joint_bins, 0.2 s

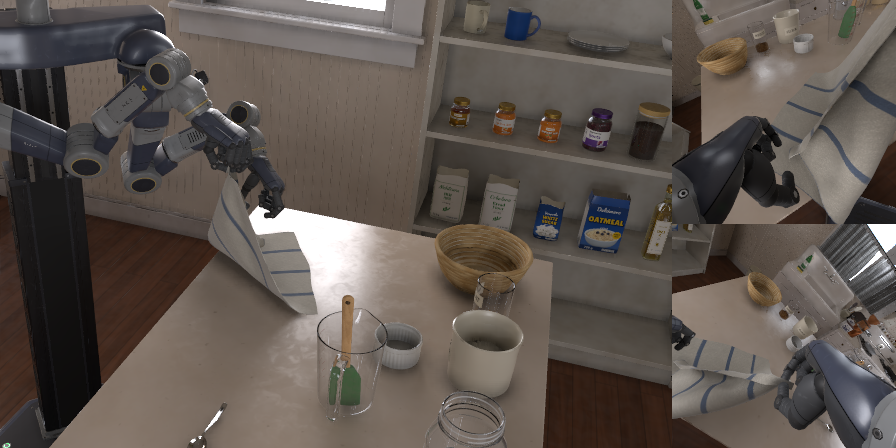R joints -84 70 30 74 -39 -93 -8, 339 295 259, 9 -1 -100, 64 77 5, 0, tips 18 37 106, 19 50 107, 6 45 62, -10 43 56, -22 42 51. L joints -12 -29 92 124 63 -97 -6, 191 418 69, 13 -37 -92, -80 -59 13, 25, tips 16 -19 106, 16 -74 108, 6 -44 74, -10 -40 66, -21 -39 59. Torso joints 660. Camera 1602 -218 904, -75 46 -48, 48 87 7

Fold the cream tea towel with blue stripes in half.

128 129 128 127 128 128 128 0 128 128 128 128 128 128 128 128 128 128 128 128 128 128 128 127 128 128 127 127 128 129 68 128 128 128 128 128 128 128 128 128 128 128 128 128 128 128 128
